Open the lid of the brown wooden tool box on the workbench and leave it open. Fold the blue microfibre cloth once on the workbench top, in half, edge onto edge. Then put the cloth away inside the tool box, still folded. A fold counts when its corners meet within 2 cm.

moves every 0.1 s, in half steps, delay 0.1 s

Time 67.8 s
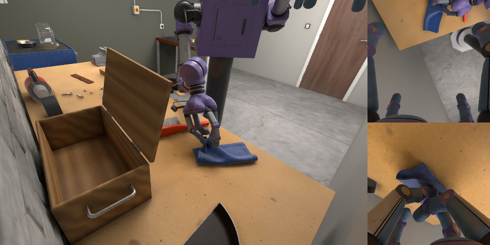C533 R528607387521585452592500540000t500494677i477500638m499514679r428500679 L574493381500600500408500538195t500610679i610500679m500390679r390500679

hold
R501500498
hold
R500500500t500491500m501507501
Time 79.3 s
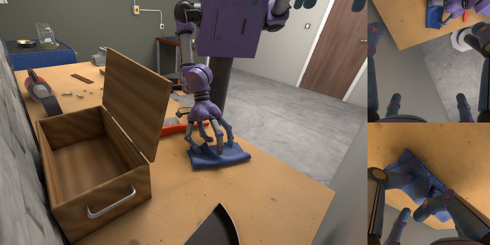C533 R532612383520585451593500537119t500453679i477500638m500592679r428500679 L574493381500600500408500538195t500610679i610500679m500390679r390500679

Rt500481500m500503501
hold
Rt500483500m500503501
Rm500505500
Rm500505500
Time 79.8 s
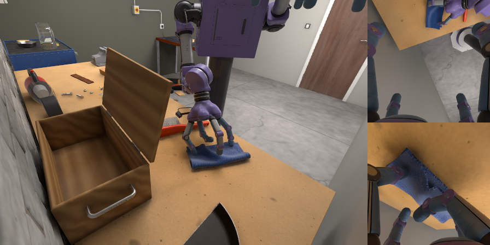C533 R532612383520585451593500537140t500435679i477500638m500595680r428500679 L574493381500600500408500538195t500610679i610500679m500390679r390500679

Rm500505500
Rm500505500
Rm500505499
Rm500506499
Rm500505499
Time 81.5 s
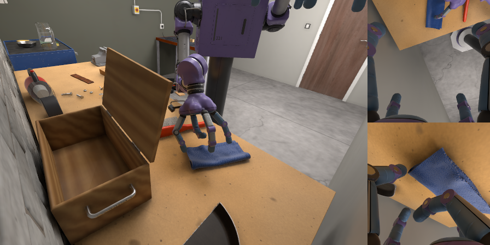C533 R523601374517585450595500531154t500433679i477500638m500607679r428500679 L574493381500600500408500538195t500610679i610500679m500390679r390500679

R498500499
hold
R500500500
Rt500515502m500490502
Rt500512503m500483504
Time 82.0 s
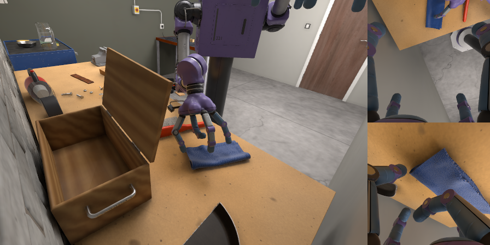C533 R523601374517585450595500531154t500433679i477500638m500607679r428500679 L574493381500600500408500538195t500610679i610500679m500390679r390500679

Rt500513503m500483504
Rt500516500m500483503
Rt500518499m500483502
Rt500519497m500483501
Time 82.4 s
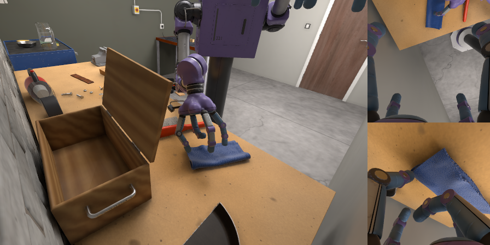C533 R523601374517585450595500531113t500453682i477500638m500586683r428500679 L574493381500600500408500538195t500610679i610500679m500390679r390500679

Rt500513498m500483501
Rm500483500
Rm500483499
Rm500483498
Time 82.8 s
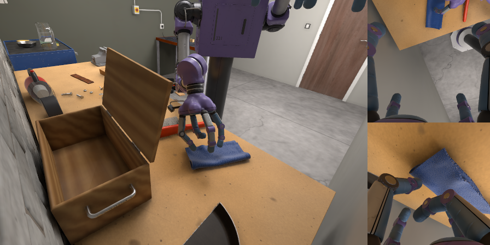C533 R523601374517585450595500531076t500469679i477500638m500565684r428500679 L574493381500600500408500538195t500610679i610500679m500390679r390500679

Rm500484498
Rm500486498
Rm500487498
R500502500m500488498
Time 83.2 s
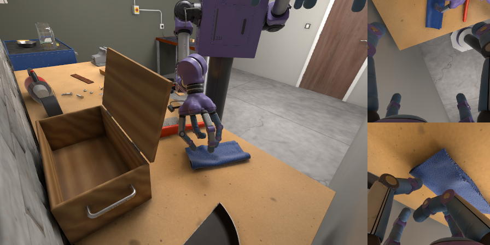C533 R523601374517585450595500531057t500470679i477500638m500547682r428500679 L574493381500600500408500538195t500610679i610500679m500390679r390500679

R497512501500502500500m500488498
R496522503500504500500m500489498
R495532502
R495538502500504500500m500495499
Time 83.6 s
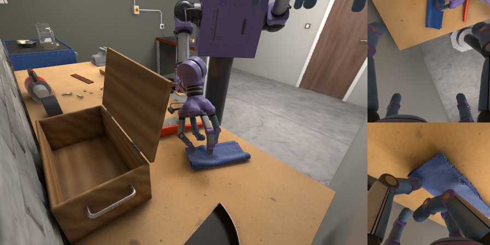C533 R522604374516585449595500530043t500470679i477500638m500533680r428500679 L574493381500600500408500538195t500610679i610500679m500390679r390500679

R495534502
R496526503
R499522502
R500520500
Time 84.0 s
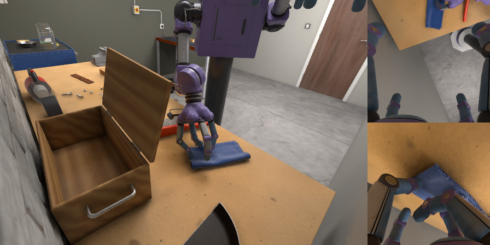C533 R522611375515585449596500529040t500470679i477500638m500530679r428500679 L574493381500600500408499538195t500610679i610500679m500390679r390500679

hold
R499506502
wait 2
Rt500510501m501493500r513500500
Rt500511500r512500500
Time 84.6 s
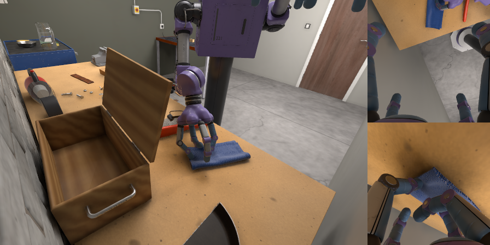C533 R522612375515584449596500529040t500470679i477500638m499529679r428500679 L574493381500600500408500538195t500610679i610500679m500390679r390500679

R500506500t500511500m501493500r512500500
Rt500512498m501493500r511500500
Rt500513497m501493500r511500500
Rt500514496m501493500
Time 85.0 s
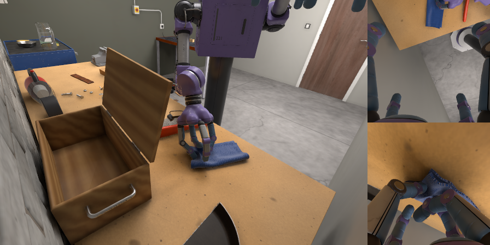C533 R522612375515584449596500529020t500483679i477500638m499523679r442500679 L574493381500600500408500538195t500610679i610500679m500390679r390500679

Rm501492499
Rm501491497
Rm501489496
Rm501488495
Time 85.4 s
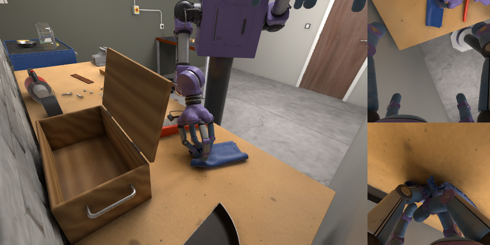C533 R522612375516584449596499529004t500493677i477500638m499517680r450500679 L574493381500600500408500538195t500610679i610500679m500390679r390500679

hold
Rm501488494
Rm501487494
R500498500
R502484496499502502500t500504497
R503466495497504501500
R506450492497504501500
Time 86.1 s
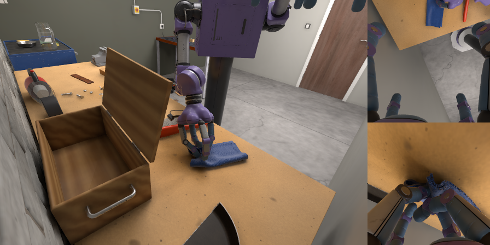C533 R522611375515584449596500528004t500492678i477500638m499515680r450500679 L574493381500600500408500538195t500610679i610500679m500390679r390500679

R509440491497506501500
R512432488496508500500
R514424485494508499500
R515418483494508499500
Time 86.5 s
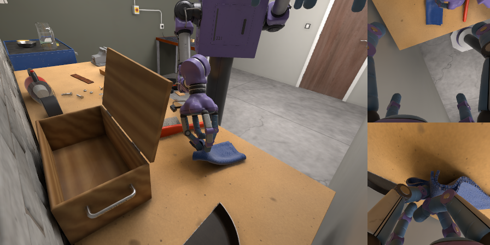C533 R523599373513583446597501524004t500491678i477500638m499515680r450500679 L574493381500600500408500538195t500610679i610500679m500390679r390500679

R514414480494508499500
R517412479494510499500
R518414480493510497500
R518416480493510497500
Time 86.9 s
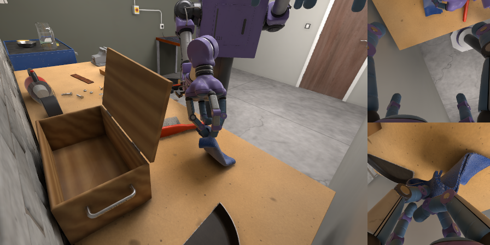C533 R526581368510580441598501518004t500491678i477500638m499514680r450500679 L574493381500600500408500538195t500610679i610500679m500390679r390500679

R516422481494510499500
R516430481494510499500
R514438485494512499500
R513444486492512498500
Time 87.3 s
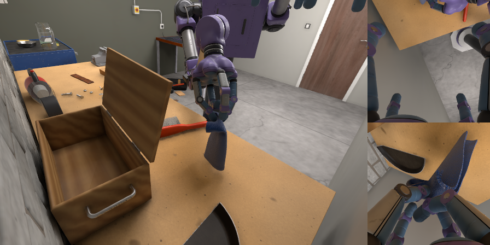C533 R530564364507577437599500510004t500491678i477500638m500514680r450500679 L574493381500600500408500538195t500610679i610500679m500390679r390500679

R511458492493510501500
hold
R501496498
hold
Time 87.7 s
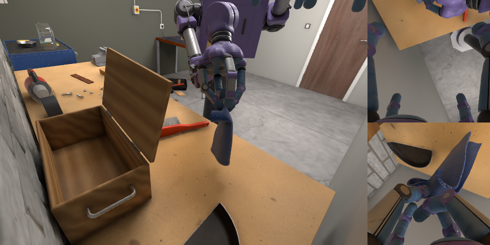C533 R532556362502575433600500503003t500491678i477500638m500514680r450500679 L574493381500600500408500538195t500610679i610500679m500390679r390500679

hold
hold
hold
hold
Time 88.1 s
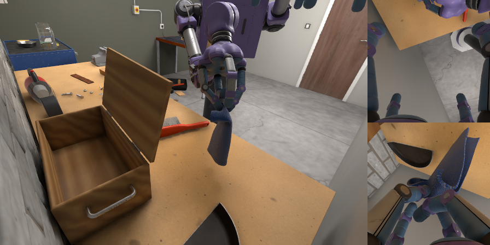C533 R532556362502574433600500503003t500491678i477500638m500514680r450500679 L574493381500600500408500538195t500610679i610500679m500390679r390500679

hold
hold
hold
hold
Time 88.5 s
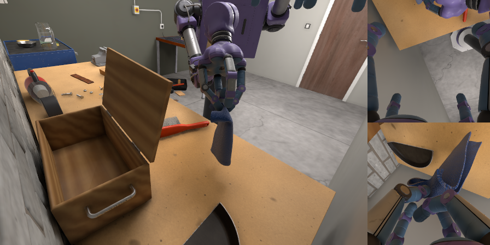C533 R532556362502574433600500503003t500491678i477500638m500514680r450500679 L574493381500600500408500538195t500610679i610500679m500390679r390500679

hold
hold
hold
hold
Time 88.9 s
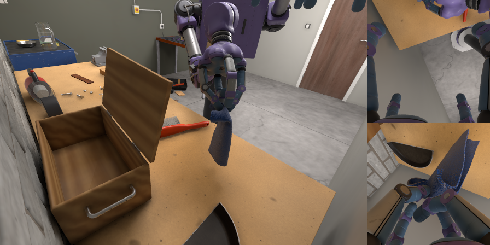C533 R532556362502574433600500503003t500491678i477500638m500514680r450500679 L574493381500600500408500538195t500610679i610500679m500390679r390500679

hold
hold
hold
hold
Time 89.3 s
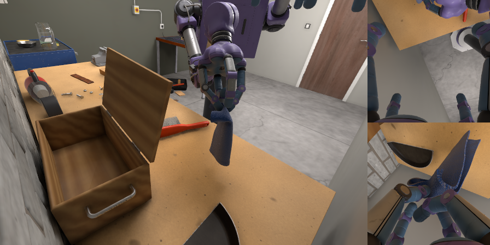C533 R532556362502574433600500503003t500491678i477500638m500514680r450500679 L574493381500600500408500538195t500610679i610500679m500390679r390500679

hold
hold
hold
hold
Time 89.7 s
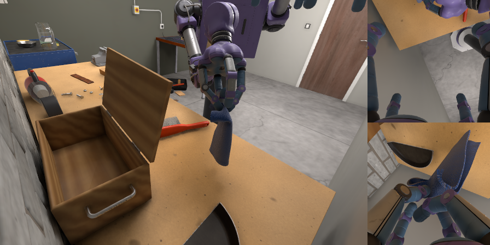C533 R532556362502574433600500503003t500491678i477500638m500514680r450500679 L574493381500600500408500538195t500610679i610500679m500390679r390500679

hold
hold
hold
hold
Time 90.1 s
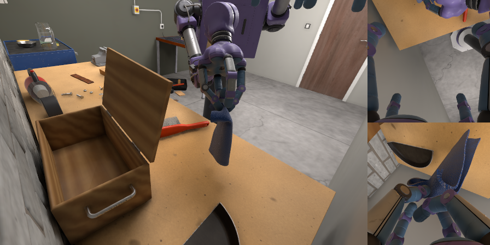C533 R532556362502574433600500503003t500491678i477500638m500514680r450500679 L574493381500600500408500538195t500610679i610500679m500390679r390500679

hold
hold
hold
R499498497
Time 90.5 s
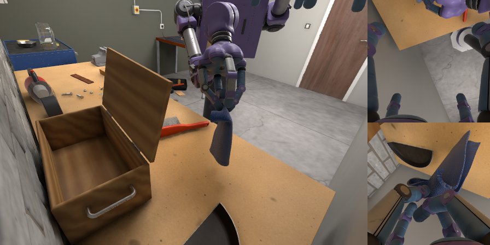C533 R532556362502574433600500503003t500491678i477500638m500514680r450500679 L574493381500600500408500538195t500610679i610500679m500390679r390500679

R497492488500502500500
R493484472501504503500
R489476455501506503500
R485466439499508502500
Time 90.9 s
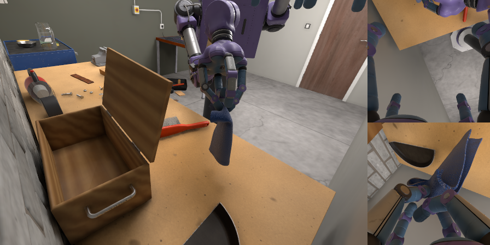C533 R531554359501575433600501502003t500491678i477500638m500514680r450500679 L574493381500600500408500538195t500610679i610500679m500390679r390500679

R478460425498510504500
R474454416496512503500
R466452413497512501500
R459452414496512498500
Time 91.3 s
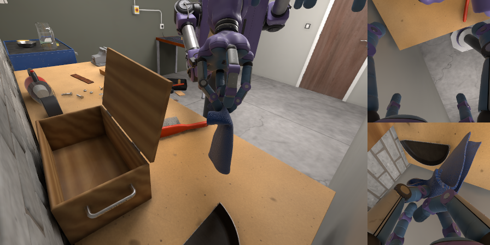C533 R527546344495575434600503495003t500491678i477500638m500514680r450500679 L574493381500600500408500538195t500610679i610500679m500390679r390500679

R449454418496512494500
R440458422495510491500
R426460431493510488500
R418464441490508484500
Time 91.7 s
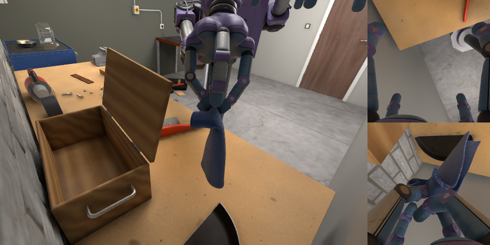C533 R517537326492574434599499487003t500491678i477500638m501514680r450500679 L574493381500600500408500538195t500610679i610500679m500390679r390500679

R409470450488508479500
R403476458486506473500
R405486468484502468500
R407496477482500467500
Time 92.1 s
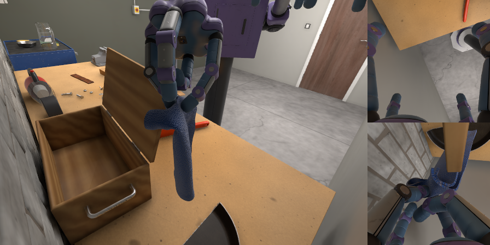C533 R499530315499571429597483482003t500491678i477500638m501514680r450500679 L574493381499600500408499538195t500610679i610500679m500390679r390500679

R410504488483500465500
R415506497486498464500
R418504505490496464500
R421502511493496463500
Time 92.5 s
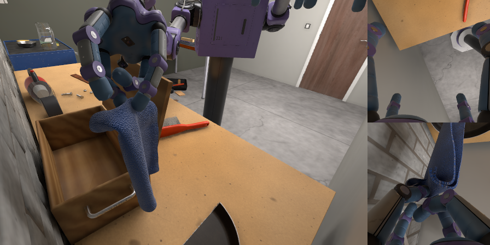C533 R481530312515561422590459485003t500491678i477500638m501514680r450500679 L574493381499600500408499538195t500610679i610500679m500390679r390500679

R425500517498496462500
R430502522503494461500
R436502527505492462500
R442504532506492465500
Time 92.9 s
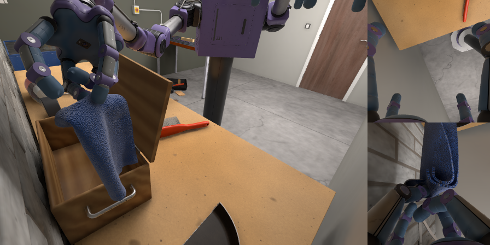C533 R466530315533554423576436488003t500491678i477500638m502514680r450500679 L574493381499600500408499538195t500610679i610500679m500390679r390500679

R445510536507492466500
R449516538508492464500
R452524539508492464500
R456530541507494463500
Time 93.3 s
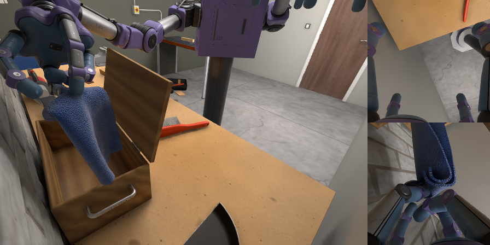C533 R455532322550547427557419487003t500492677i477500638m502514680r450500679 L574493381499600500408499538195t500610679i610500679m500390679r390500679

R458542542504496464500
R462554542501498465500
R474564532501502470500
R487568523501504474500
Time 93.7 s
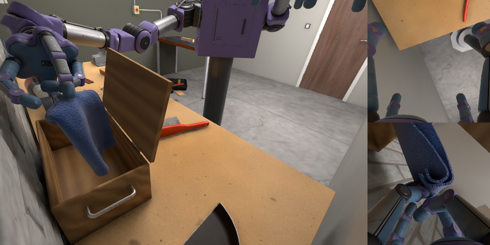C533 R446540331563535430535407486002t500492677i477500638m502514680r450500679 L574493381499600500408499538195t500610679i610500679m500390679r390500679

R498558513501506480500
R502544505502506487500
R504524502
hold
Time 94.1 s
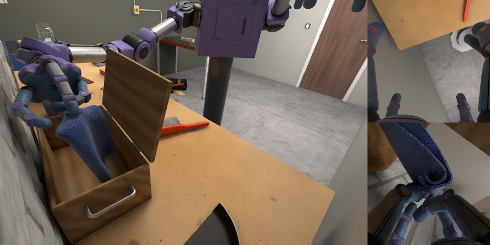C533 R445552334564526428521404484002t500492677i477500638m502514680r450500679 L574493381499600500408499538195t500610679i610500679m500390679r390500679

hold
hold
hold
hold
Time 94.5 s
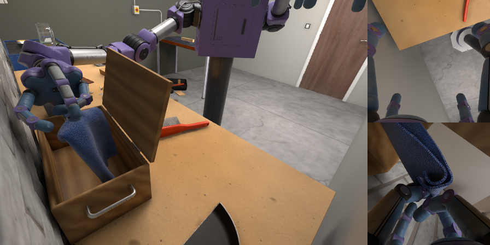C533 R445553334564526428520403483002t500492677i477500638m502514680r450500679 L574493381500600500408500539195t500610679i610500679m500390679r390500679

hold
hold
hold
hold
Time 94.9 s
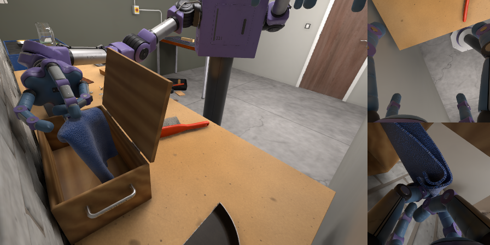C533 R445553334564526428520403483002t500492677i477500638m502514680r450500679 L574493381500600500408500538195t500610679i610500679m500390679r390500679

hold
hold
hold
hold
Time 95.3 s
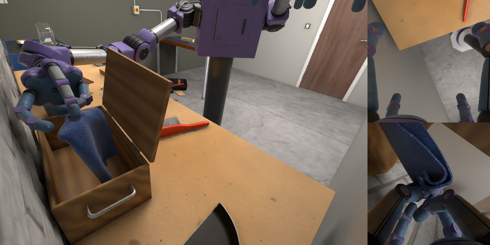C533 R445553334564526428520403483002t500492677i477500638m502514680r450500679 L574493381500600500408500539195t500610679i610500679m500390679r390500679

hold
hold
hold
hold
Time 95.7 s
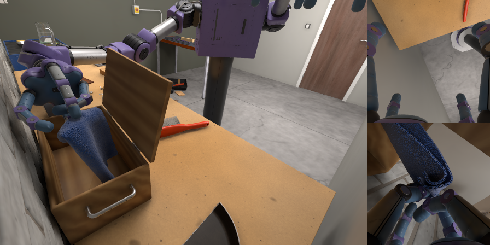C533 R445553334564526428520403483002t500492677i477500638m502514680r450500679 L574493381500600500408500538195t500610679i610500679m500390679r390500679

hold
hold
hold
hold
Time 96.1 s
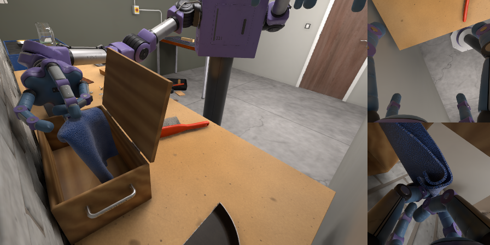C533 R445553334564526428520403483002t500492677i477500638m502514680r450500679 L574493381500600500408500538195t500610679i610500679m500390679r390500679

hold
hold
hold
hold
hold
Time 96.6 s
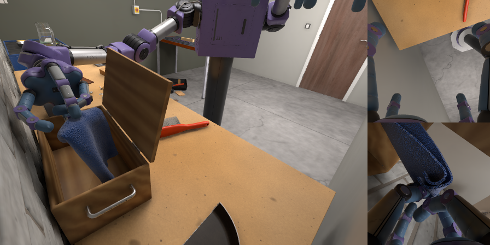C533 R445553334564526428520403483002t500492677i477500638m502514680r450500679 L574493381500600500408500538195t500610679i610500679m500390679r390500679

R502514501503502499500
R505528504506504501500
R505544507511504505500
R501554512516504508500
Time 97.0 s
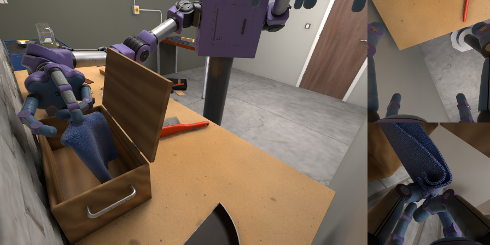C533 R446557334563529428521404480002t500492677i477500638m502514680r450500679 L574493381500600500408499538195t500610679i610500679m500390679r390500679

R491562518521504512500
R483564525524504516500
R475560533524504520500
R470556539525502523500
